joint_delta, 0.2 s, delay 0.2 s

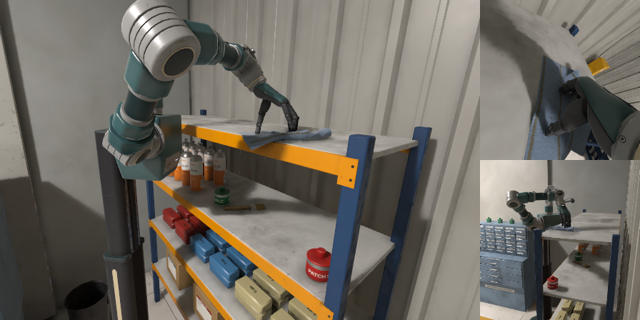R joints 139 36 -102 114 95 -86 77, 462 -52 1415, 1 -6 -100, 100 -6 1, 85, tips 16 -4 125, 21 96 126, 4 97 125, -12 95 121, -28 95 107. Torso joints 874. Camera 427 -751 1490, -9 97 -24, 99 10 3

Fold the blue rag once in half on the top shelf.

R523478457485503432633501t499500500i500502499m500501500r500499500l500499500 T499
